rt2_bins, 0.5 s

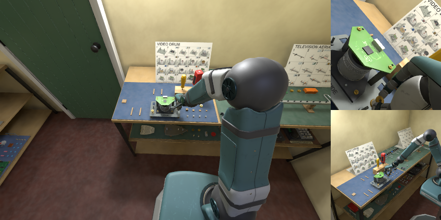R 533 197 80, 3 1 -100, 93 36 3, 3, tips 16 33 124, 16 58 125, 7 45 63. Base. Head 10 53. Camera 13 186 729, 59 11 -80, 18 -98 0

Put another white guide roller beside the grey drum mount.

0 121 130 122 128 128 129 255 128 128 128 128 128 128 128 128 128 128 128 128 128 128
